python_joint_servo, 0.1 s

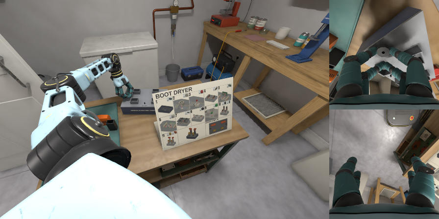R joints -11 131 25 120 -49 79 129, 382 -261 314, 0 0 -100, 0 100 0, 112, tips 19 -66 131, 19 66 131, -19 66 131, -19 -66 131. L joints 21 80 -23 58 -84 90 -23, 377 611 99, 2 -26 -97, 100 9 0, 20, tips 19 17 130, 19 -20 131, -19 -5 128, -19 6 128. Torso joints 705. Base. Head 42 48. Camera 111 53 604, 49 45 -74, 67 -74 0
right.servo_j([-0.189, 2.294, 0.441, 2.086, -0.863, 1.373, 2.250])
right.gripper.move(0.112)
right.move_thumb(0.019, -0.066, 0.131)
right.move_index(0.019, 0.066, 0.131)
right.move_middle(-0.019, 0.066, 0.131)
right.move_ring(-0.019, -0.066, 0.131)
left.servo_j([0.375, 1.389, -0.397, 1.013, -1.462, 1.572, -0.403])
left.gripper.move(0.020)
left.move_thumb(0.019, 0.017, 0.130)
left.move_index(0.019, -0.020, 0.131)
left.move_middle(-0.019, -0.005, 0.128)
left.move_ring(-0.019, 0.006, 0.128)
torso.move(0.705)
base.move(0.000, 0.000, 0.000)
head.move(0.734, 0.839)

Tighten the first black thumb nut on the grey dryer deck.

right.servo_j([-0.190, 2.296, 0.443, 2.085, -0.862, 1.373, 2.250])
left.servo_j([0.478, 1.336, -0.426, 0.963, -1.566, 1.663, -0.631])
left.gripper.move(0.006)
left.move_thumb(0.019, -0.003, 0.122)
left.move_index(0.020, 0.012, 0.114)
left.move_middle(-0.019, 0.017, 0.114)
left.move_ring(-0.019, -0.016, 0.114)
